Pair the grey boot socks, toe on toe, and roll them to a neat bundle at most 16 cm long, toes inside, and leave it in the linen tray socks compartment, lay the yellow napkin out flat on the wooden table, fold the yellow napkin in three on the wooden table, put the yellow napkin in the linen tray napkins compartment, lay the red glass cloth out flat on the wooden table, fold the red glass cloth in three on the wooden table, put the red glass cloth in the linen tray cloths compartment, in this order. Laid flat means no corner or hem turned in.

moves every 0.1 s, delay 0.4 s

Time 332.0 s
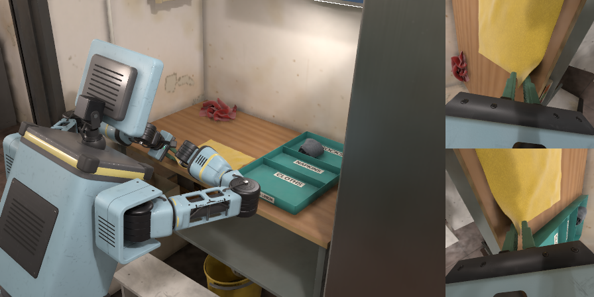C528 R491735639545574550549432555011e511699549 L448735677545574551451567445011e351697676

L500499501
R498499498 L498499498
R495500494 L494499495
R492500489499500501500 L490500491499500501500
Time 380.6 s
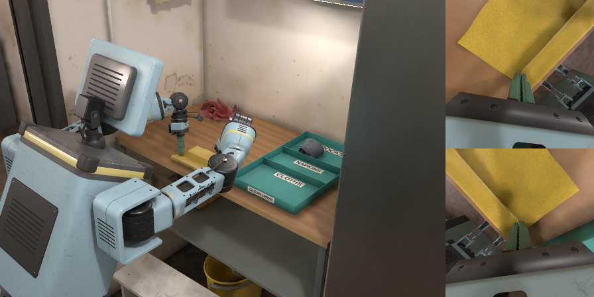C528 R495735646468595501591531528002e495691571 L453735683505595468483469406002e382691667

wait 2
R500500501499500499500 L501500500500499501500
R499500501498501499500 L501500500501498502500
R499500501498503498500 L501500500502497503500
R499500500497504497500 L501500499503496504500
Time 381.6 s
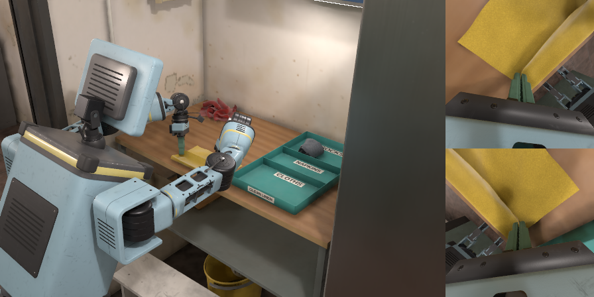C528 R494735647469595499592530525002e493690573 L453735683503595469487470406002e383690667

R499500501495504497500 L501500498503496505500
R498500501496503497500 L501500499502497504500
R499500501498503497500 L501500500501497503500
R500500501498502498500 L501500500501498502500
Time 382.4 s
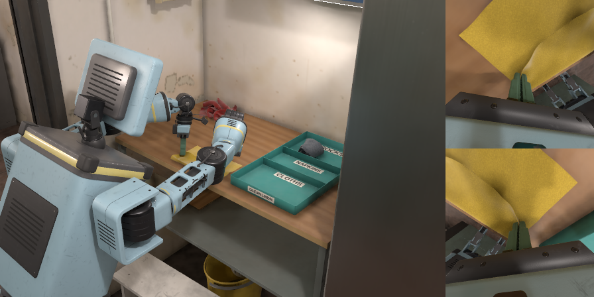C528 R493735648478597491597523510002e486688578 L454735682494597476502476403002e387688664

R501500500501500499505 L501500501501500500514
R502500500502501498512 L500500503503500499512
R504500500502501497500 L500499504504499498500
R505500500503500495511 L500499505505499497511
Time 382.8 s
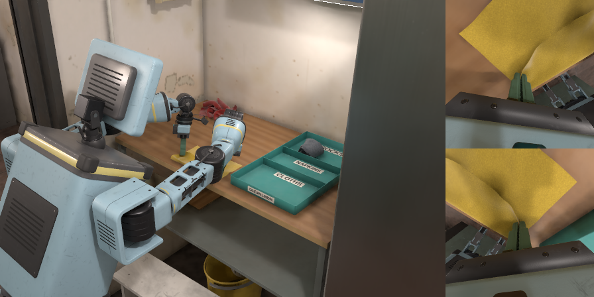C528 R493735648479597490597522509002e485688579 L454735682493597477503477403002e387688664

R505500501504500494500 L500500506506500497500
R506500501504501494509 L500500506506500497513
R506500501504500495500 L500499506506499497500
R505499500503500495504 L500499505505499497504
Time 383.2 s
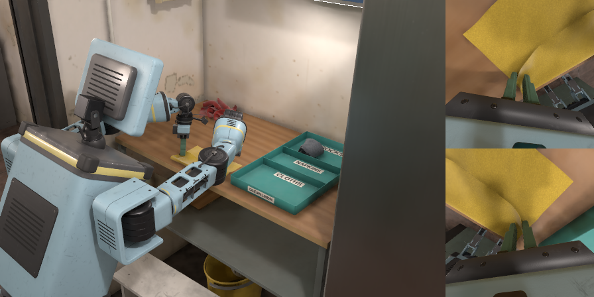C528 R494735647481598492598519509014e488688577 L454735683494598480503481402014e386688665

R504499500502501496500 L499500504504500498500
R503500500502500497500 L499500503503500498500
R504501501 L500501504502500499500
R506501501501500499500 L500501506501500499500
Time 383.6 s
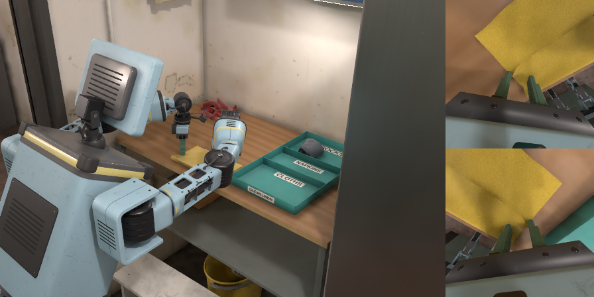C528 R497735648490599498599510510034e493688573 L454735685499599489503489401034e382687667

R509501501501500499500 L499501509501500499500
R512500500502500499505 L499501512502500499505
R512500501503499499500 L501501512502502497500
R511499503505496499497 L503500511502504495500
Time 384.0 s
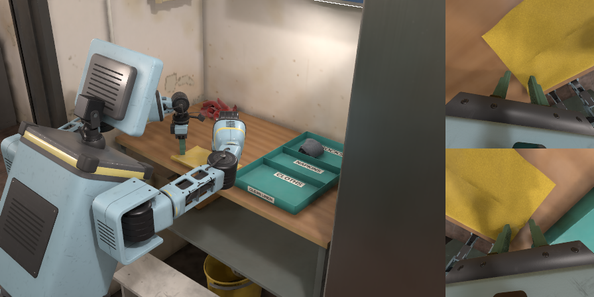C528 R498735648495600501599505510038e495688571 L454735687502600494503494400038e380687668

R508497505507492500500 L502497508500508493500
R504494504508489502500 L503493505499512492500
R502490504508487503500 L504490503498513492500
R502487504508487503500 L505487502498512492496
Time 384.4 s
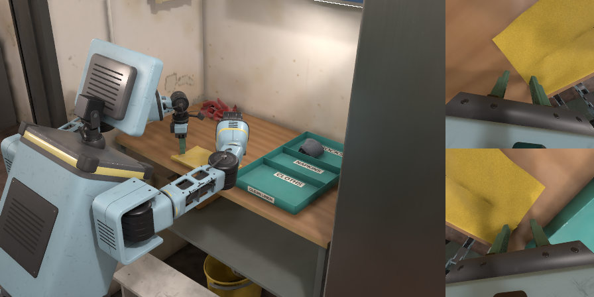C528 R503735648496600504599503510043e496688570 L454735691504600497502497400043e379687668

R501485504508488503500 L504485501498511492500
R499485504507489502503 L503485500498511493500
R499486503506491502500 L503486500499509494500
R498488502504493502500 L503488499499507495500
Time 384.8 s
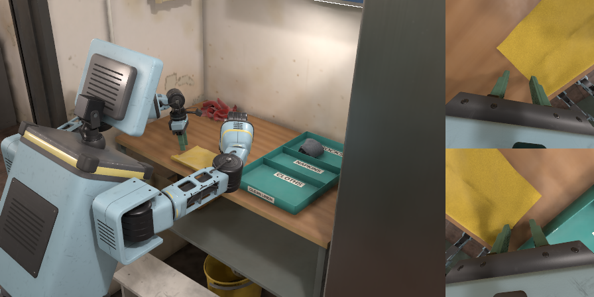C528 R505734650493599513597503523040e499688567 L455733694513599495488497401043e376688670

R499490502503495501495 L502491498499506496500
R498493502502496501500 L501494499499504498500
R499497501
L501499499
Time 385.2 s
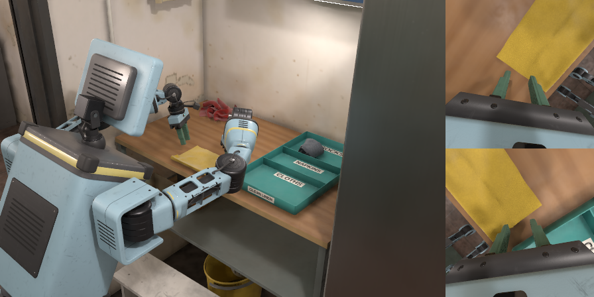C528 R505726652486596523591503542043e501687564 L457726694524596489470496405039e374687670

L500500500500500499500
hold
L500500500500500500500
hold
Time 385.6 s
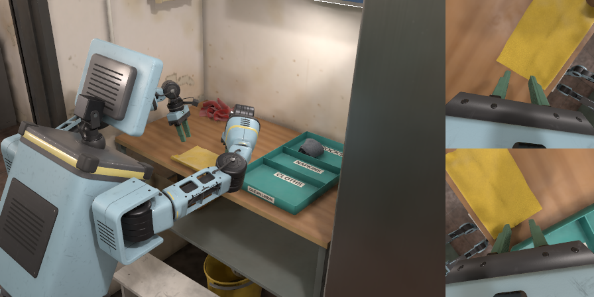C528 R505723653483595525588503547038e501686564 L457724694527595486464496407039e374686671

hold
hold
R501502503501501500500 L502502501500499499500
R502504506502501501500 L505504503499499498500
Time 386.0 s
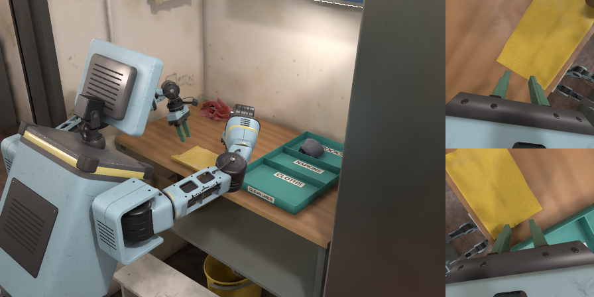C528 R505723653483595525588503547038e501686564 L458723694527595486464497407039e374686671

R503506509503502501500 L509506504499498497500
R504508511504503501504 L511508505499497497500
R505510513504504502500 L513509506499496496500
R506510515504504502500 L514510507498496495505
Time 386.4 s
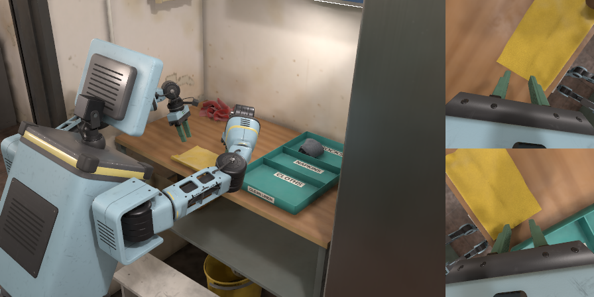C528 R505724653483595525588503547038e501686565 L458724694528595486464497407039e374686671

R505511516505504502500 L514511508498496495500
R505511515505504502500 L514511508499496495497
R505510514505504502500 L514509507499496495500
R505508513504503502500 L512508506499496496500
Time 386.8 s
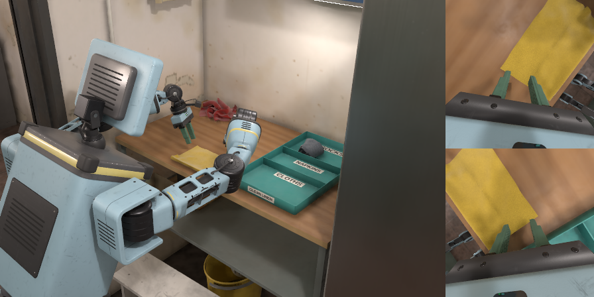C528 R507728659482593531590503542042e500688567 L463727696534593486469497405040e377688669

R503506510503503501503 L510507504499497497500
R502504507502502500500 L507505503
R502503503501501500496 L503502502500499499500
L501500501
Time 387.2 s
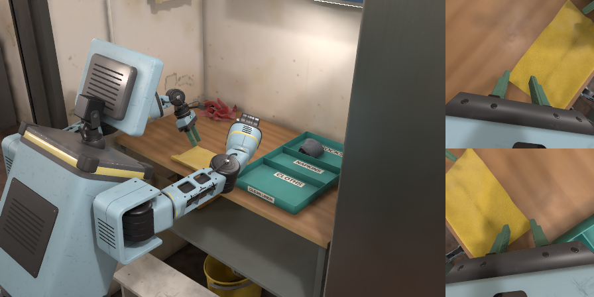C528 R509732665481590539593503538042e496691570 L469732700541590486474496403041e381691667

R500500500
hold
hold
hold
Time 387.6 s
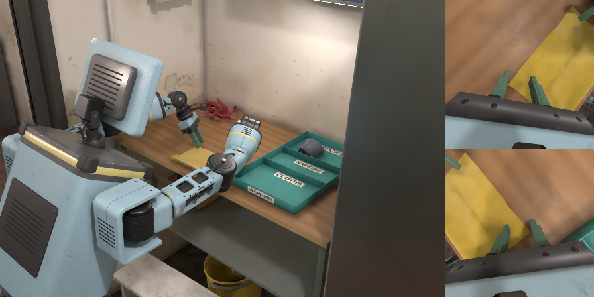C528 R510734667481589541593503536041e493691573 L472734701544589486477496403041e384692666

R500501500 L500501500
R500503500 L500503500
R500505500 L500505500
R500506500 L500505500
R500506500 L500506500
R500506500 L500506500
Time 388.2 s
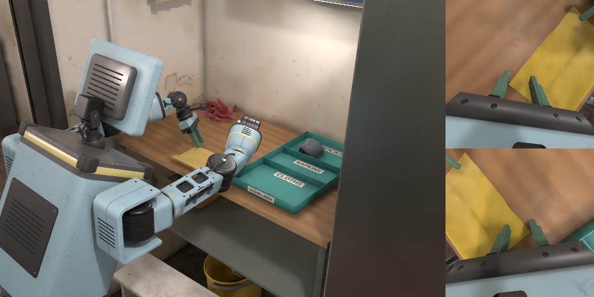C528 R510734668481589542593503535041e493691573 L472734701544589486477496403041e384692666

R500504500 L500506500
R500503500500500500497 L500504500500500500497
L499502499
R499502500500500500496 L499502498500500500490
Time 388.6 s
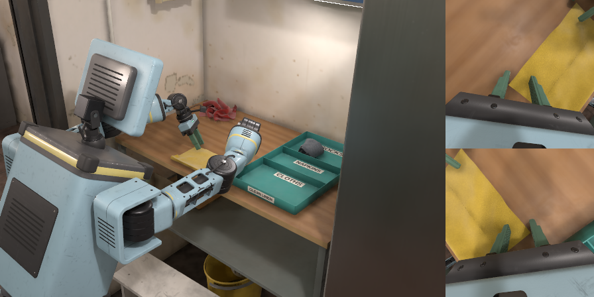C528 R510737667481589541593503535041e493693573 L472736701544589486477496403041e384693666

R498502499 L499502497
R497501499500500501496
R497501499 L500502497
R498502499500500500496 L500502497499500500495
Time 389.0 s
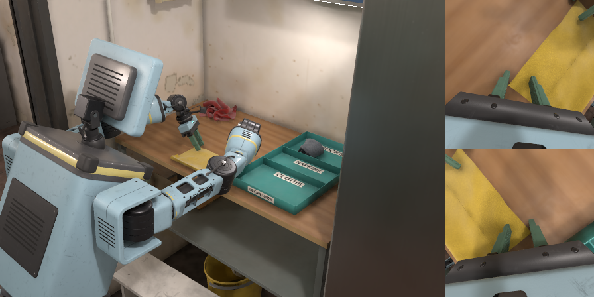C528 R510737668481589542593503535034e493693572 L472737701544589487477497403041e383694666

R498502499 L500502496
R499502500 L500502497
R499502500
hold
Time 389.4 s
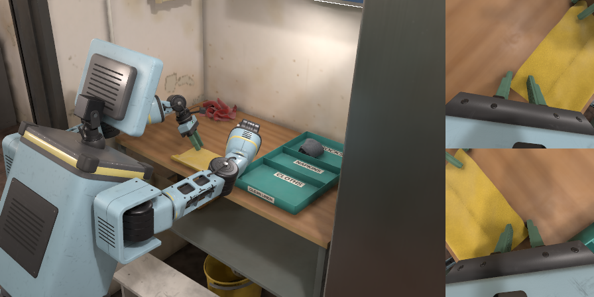C528 R509737667481589542594504535030e495694571 L471737700544589487477497403031e382694667

hold
R499501500 L500501498
R498500499 L500500497
R498498499 L500498497
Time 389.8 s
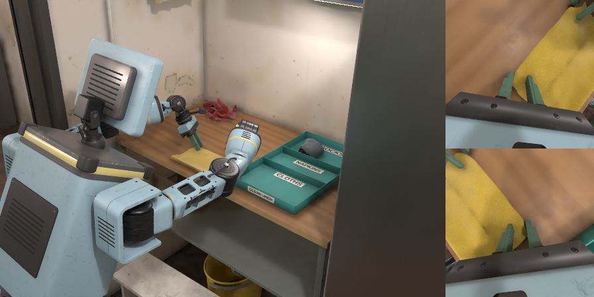C528 R508737667481589542594503535026e495694570 L471737699544589486477496403026e381695667

R498497500 L500497498
R499495500 L500496499
R498496500 L499496499
R498496500 L499496498
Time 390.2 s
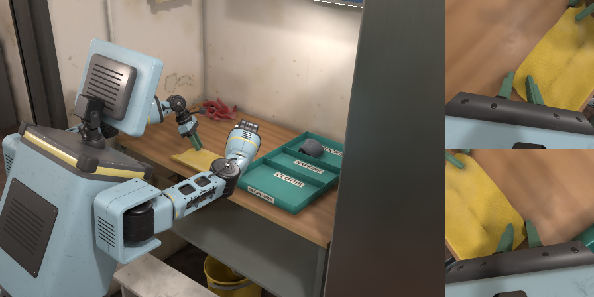C528 R508737667481589542593503535026e496694570 L471737699544589486477496403026e381695667

R498497499 L500496498
R499497499 L500496498
R499497499 L500497498
R497497499 L499498498
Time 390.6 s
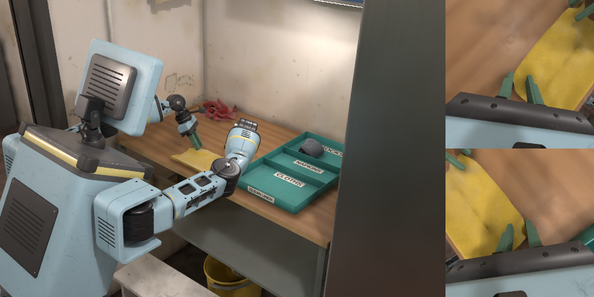C528 R507736667481589542594503535026e496694570 L471736698544589486477496403026e380694668

R497498499 L499498497
hold
hold
L500500500
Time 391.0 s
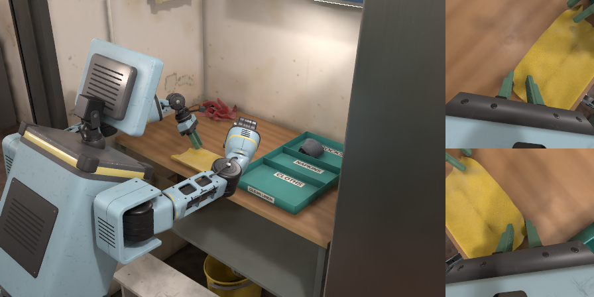C528 R506734666481589542594503535026e497693569 L471734697544589486477496403026e380694668

hold
R500499500500500500505
L499500501
R501500500
R502501500 L498501502
R503501499 L497502502
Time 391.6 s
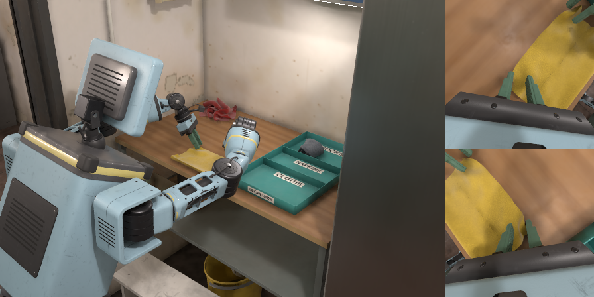C528 R506734666481589542594503535026e498693568 L471734696544589486477496403026e379694668

R503501499 L496502502
R504501499 L497502502
R503503499 L497502502
R502504499 L497503501
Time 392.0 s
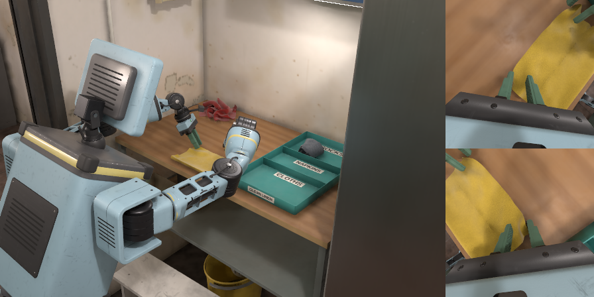C528 R506734666481589542594503535031e498693569 L470734697544589486477496403026e378694669

R502505499
R502505499 L499502500
R502505500
R501505500 L499502499
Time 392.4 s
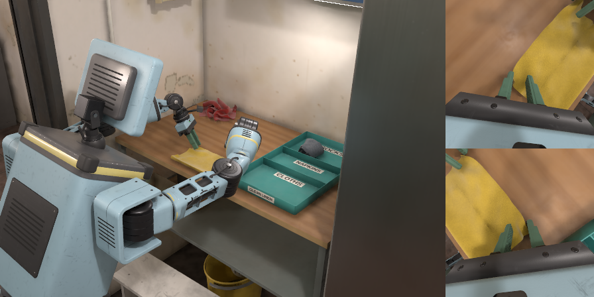C528 R507734665481589542594503535031e498693568 L469735698544589486477496403026e377694669

R498503499 L499501498
R497502498 L499501497
R497502499 L499500497
R497502499 L499500497
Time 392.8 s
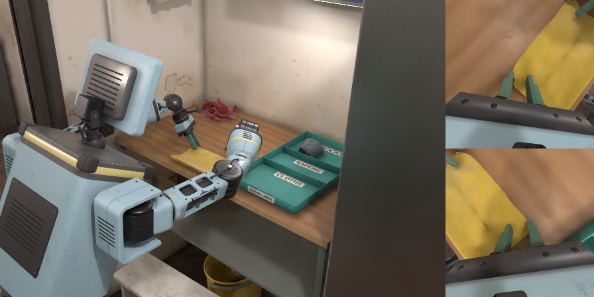C528 R508736665481589542594503535031e498695568 L468735698544589486477496403026e376695669

R497502499
R498502498 L500500499
R498502499
hold
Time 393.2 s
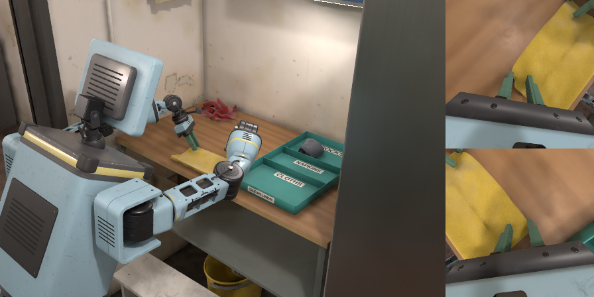C528 R507737665481589542594503535031e499695567 L468736697544589486477496403026e375695670

hold
hold
L500501500501500500505
R500502500500500500500 L500502500501500500504
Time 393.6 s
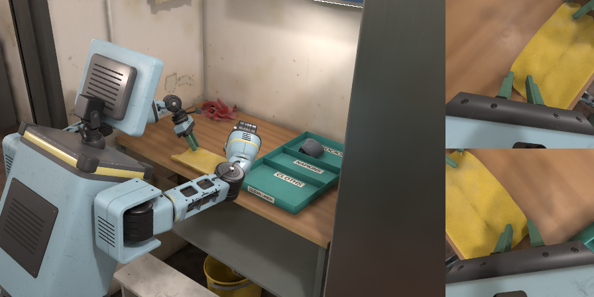C528 R506737664481589542594503535031e499696566 L468736696544589486477496403026e375695670

R499503500500501499500 L501504499501499500500
R499503500500501498500 L502504499501499500500
R500503500500501498497 L502504500501500500500
R500502500500501499504 L501503500501500500495
R499502499 L500502499
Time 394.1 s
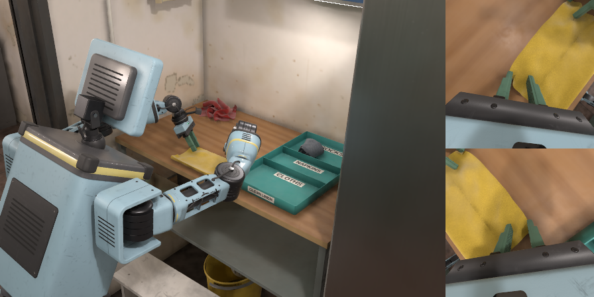C528 R506737664482589542594503535031e499696566 L468736696544589486477497403030e374696670

R499502499500500500495 L500502498500500500495
R498502499 L500502497500500500500
R498502499499500500494 L500502497500500500495
R497502499 L499502498
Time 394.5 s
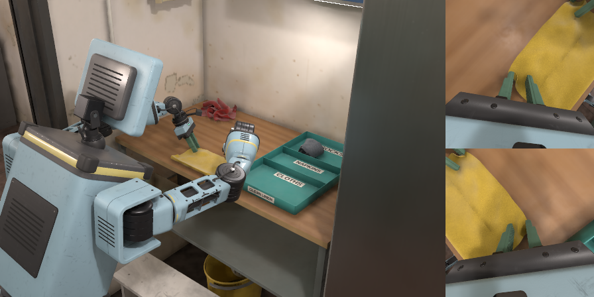C528 R506737664485589543594500534025e500696565 L468737696544589488478499403025e374696670

R497502499500500500496 L499502498500500500495
R497502499 L499502497
R498502499500500501497 L499502497500500500497
R498502499
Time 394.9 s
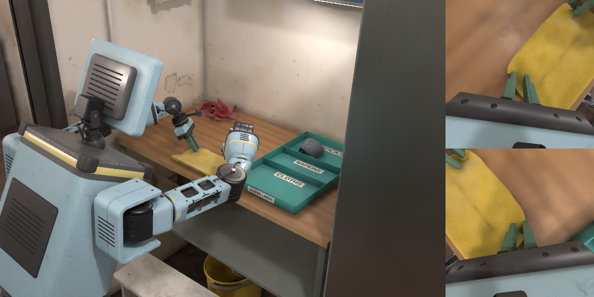C528 R505737664485589543594500534014e501696565 L468737695545589489478499403015e373696671

R498502499499500500495 L500502498500500501495
R498502499 L499502497
R498502499
hold
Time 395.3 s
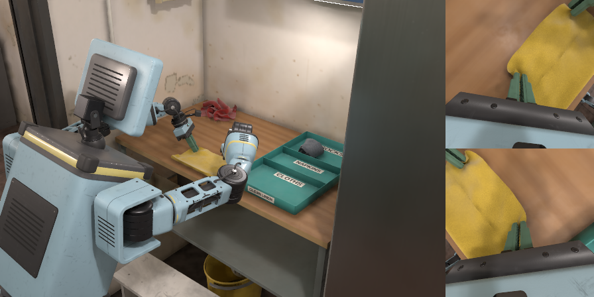C528 R504737664485589544594500534005e502696564 L468737693545588489478499403004e372697671

R499502500
hold
hold
hold
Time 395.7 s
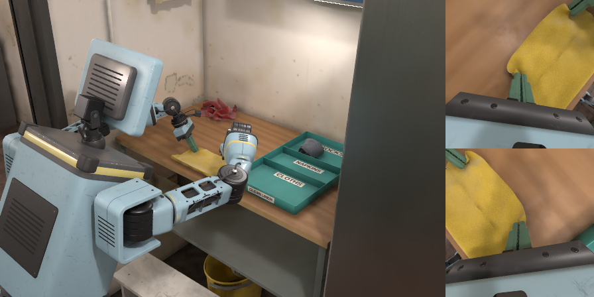C528 R503737663485589543594500534002e502696563 L468737693545589489478499403002e372697671

R500501499500499499500 L499501499501501500500
R500500498501497498500 L498499499502503499500
R500498497502495497500 L497497500503505498500
R499495497502493497500 L497494500504507498500
R498493496503492496500 L496491500505508498500
R498492496503491495500 L496490501505509497500
R499493495503491495500 L496491500505509497500
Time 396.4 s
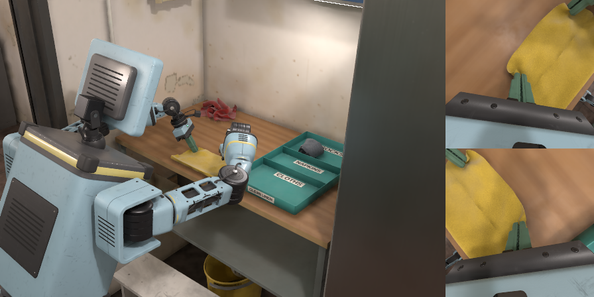C528 R503737663485589544593498536002e503696563 L467737692545589489476501403002e371697672

R499493496503491496500 L496492500506508497500
R500494496503492496500 L496493501506508497500
R500495496503493496500 L496494501504507498500
R501496496502494496500 L496495501503505499500
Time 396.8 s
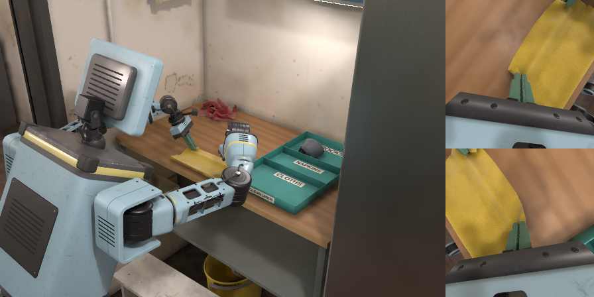C528 R503735661486588546588491546002e505696560 L465734692547588490465508407002e368696673

R502497496501496497500 L497496502503504499500
hold
hold
R502501499
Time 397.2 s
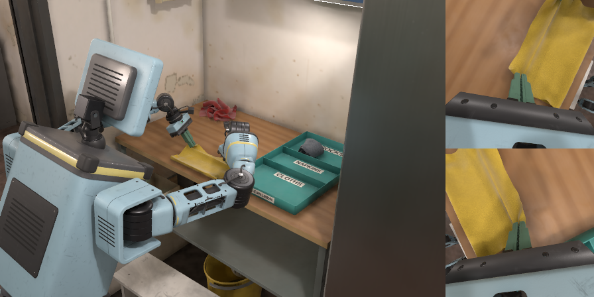C528 R502732660485586548582484555002e507696557 L464731692550586491455516412002e365695673

hold
hold
R502501498499499499500 L498502501502501501500
R501502498499498498500 L498504500503502501500
R499503498499496496500 L499505499503503502500
